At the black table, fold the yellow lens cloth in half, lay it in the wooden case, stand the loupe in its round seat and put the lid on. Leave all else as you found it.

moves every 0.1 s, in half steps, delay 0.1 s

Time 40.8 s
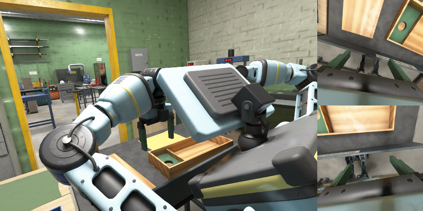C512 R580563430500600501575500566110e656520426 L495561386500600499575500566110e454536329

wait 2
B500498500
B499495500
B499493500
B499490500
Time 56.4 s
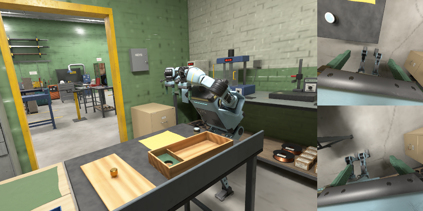C512 R523563675499600500451500587110e544520749 L548561584501600500451500587110e595536531

B508481525
B509479528
B509477530
B510476531
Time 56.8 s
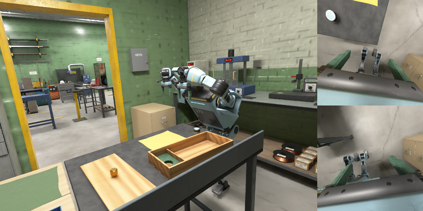C512 R514563673499600500444500583110e530520748 L546561583501600500444500583110e598536535

B511474533
B511473536
B511472537
B512471539
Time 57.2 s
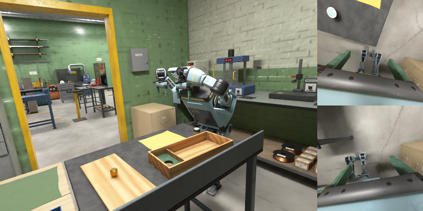C512 R503563668499600500436500577110e512520745 L544561582501600500436500577110e600536539

B513470540
B514468542
B514467543
B514466544
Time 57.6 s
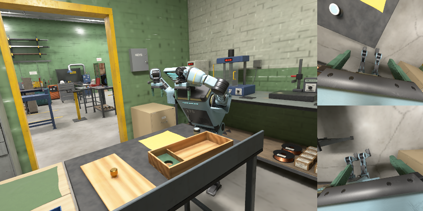C512 R491563661499600500427500568110e490520738 L542561581501600500427500568110e603537545

B515465545
B515464547
B516464548
B516463549
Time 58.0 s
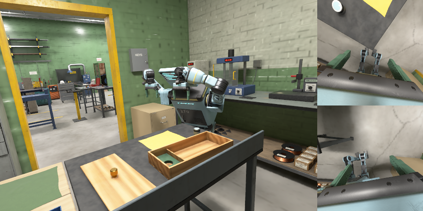C512 R478563652500600500418500557110e467520728 L540561580501600500418500557110e605536552

B516462550
B517462551
B517462551
B517461551
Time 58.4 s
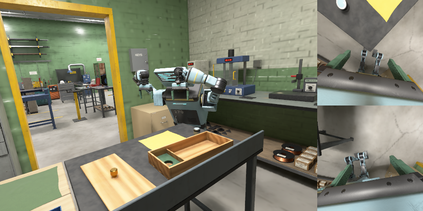C512 R466563640500600499410500544110e443520714 L538561578500600500410500544110e607537560

B517460553
B517460553
B518460553
B518459553
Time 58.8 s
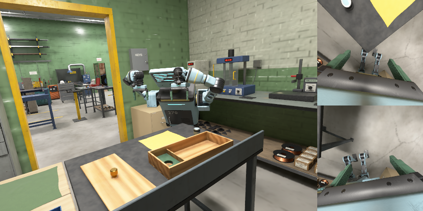C512 R456563627500600499405500531110e422520695 L536561575500600500405500531110e607537569

B517460553
B517460553
B518460553
B518460552
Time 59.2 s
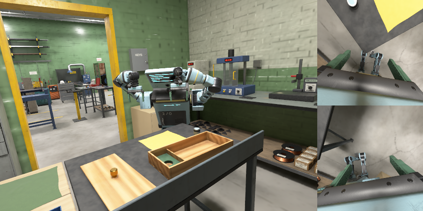C512 R447563608500600499401500514110e402520671 L535561572500600500401500513110e605537578

B517461552
B517461552
B517461552
B517461551
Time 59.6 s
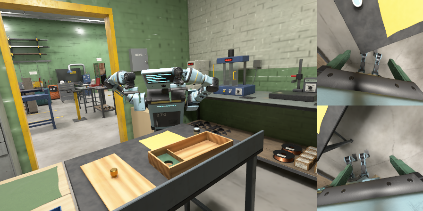C512 R441563591500600499400500498110e387520646 L534561569500600500400500498110e602537585

B516462550
B516463549
B516464548
B515464547
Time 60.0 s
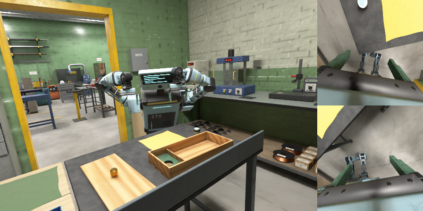C512 R438563574500600499401500483110e377520620 L533561566500600501402500483110e599537593

B515465546
B514465545
B514467543
B514468543
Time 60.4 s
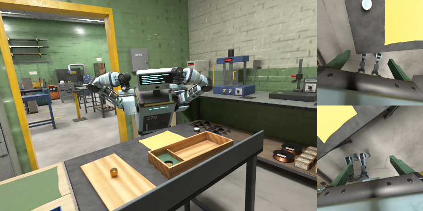C512 R438563558500600499405500469110e371520595 L533561563500600501405500469110e594536599

B513469541
B512470539
B512471538
B512473536
